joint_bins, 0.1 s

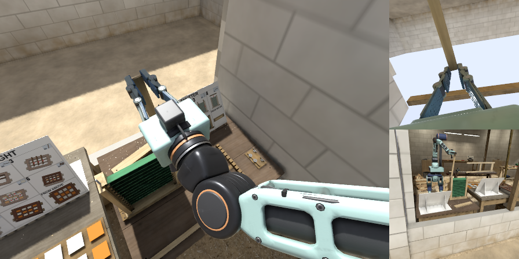R joints 12 12 42 117 39 -48 -44, 662 174 721, 100 1 1, -1 99 -11, 21. Torso joints 454. Base. Camera 355 241 948, 51 -34 -79, -54 -84 1

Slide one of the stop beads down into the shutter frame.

128 128 128 129 127 127 129 0 128 128 128 128
